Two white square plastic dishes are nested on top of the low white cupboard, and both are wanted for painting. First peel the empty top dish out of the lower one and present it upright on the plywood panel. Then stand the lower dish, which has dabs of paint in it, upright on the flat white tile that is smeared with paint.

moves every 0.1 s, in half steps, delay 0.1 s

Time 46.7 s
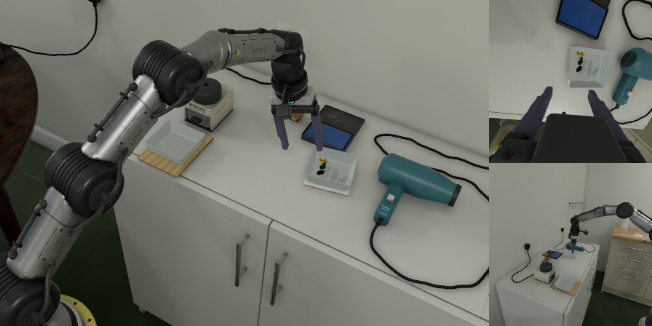C545 R534697458525597495592475471070e473615408

hold
hold
hold
hold
hold
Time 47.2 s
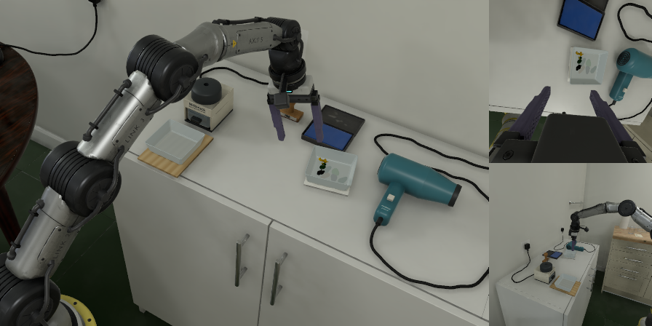C545 R533693459525597495592475471071e472613408

hold
hold
hold
hold
hold
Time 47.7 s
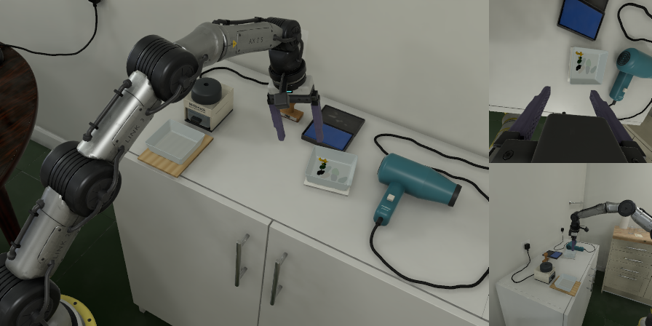C545 R533693459525597495592475471071e472613408

done
